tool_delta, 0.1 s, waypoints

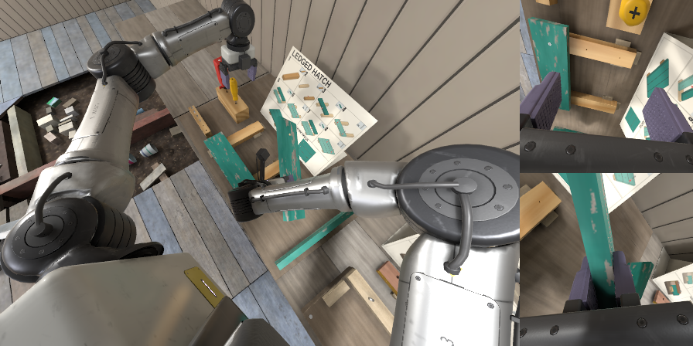R 82 499 173, 66 58 48, 70 -70 -11, 18. L -74 443 541, -8 99 -13, 83 14 54, 93. Base. Head 41 68. Camera 713, 0 93 38, 100 0 0

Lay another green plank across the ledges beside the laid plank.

R534491508491518472492 L394497506512502500501 B500500500 E498500
